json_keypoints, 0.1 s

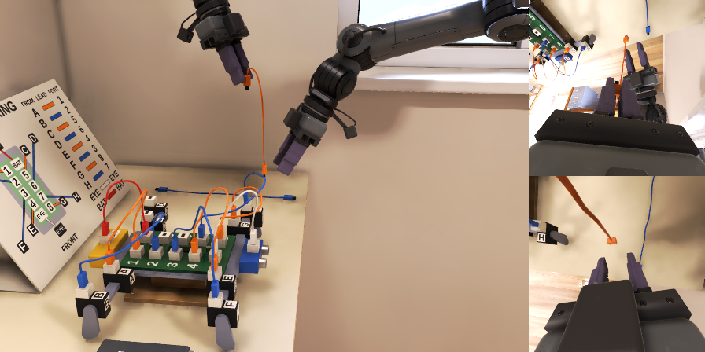R 370 147 106, -14 49 -86, 96 28 0, 35. L 365 233 293, -26 -43 -87, 85 -52 0, 13. Base. Camera -651 67 504, 92 11 -38, 12 -99 0
{"right": {"points": [386.6, 88.3, 209.0, 343.8, 139.4, 105.5, 396.2, 154.5, 105.7]}, "left": {"points": [396.6, 284.3, 396.7, 379.5, 224.3, 292.8, 351.4, 241.6, 292.7]}, "base": [0.0, 0.0, 0.000]}

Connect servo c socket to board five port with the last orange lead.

{"right": {"points": [382.8, 106.4, 207.6, 341.3, 158.3, 104.6, 389.4, 173.0, 104.8]}, "left": {"points": [396.6, 284.2, 396.6, 374.1, 227.6, 292.8, 357.0, 238.1, 292.7]}}
